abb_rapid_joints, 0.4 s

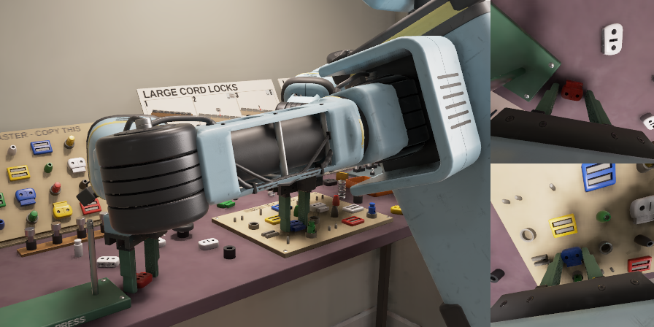R joints 125 1 -102 109 90 -77 120, 343 67 24, -1 0 -100, -21 -98 0, 37. L joints 101 81 -80 121 82 -83 56, 403 406 13, 0 0 -100, 29 -96 0, 50. Torso joints 353. Base. Camera -239 890 397, 63 -73 -24, -76 -65 0
T_ROB_R: MoveAbsJ [124.7,0.8,-102.5,108.8,90.1,-76.7,119.8], vmax, fine, tool0;
T_ROB_R: g_MoveTo 36.7;
T_ROB_L: MoveAbsJ [101.0,81.4,-80.3,120.6,82.5,-82.8,56.1], vmax, fine, tool0;
T_ROB_L: g_MoveTo 50.1;
Set_torso [353.5];
Set_base [0.0,0.0,0.0];

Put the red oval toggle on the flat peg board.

T_ROB_R: MoveAbsJ [124.7,0.8,-102.5,108.8,90.0,-76.7,119.3], vmax, fine, tool0;
T_ROB_R: g_MoveTo 51.7;
T_ROB_L: g_MoveTo 29.1;
Set_base [0.0,-0.1,0.0];
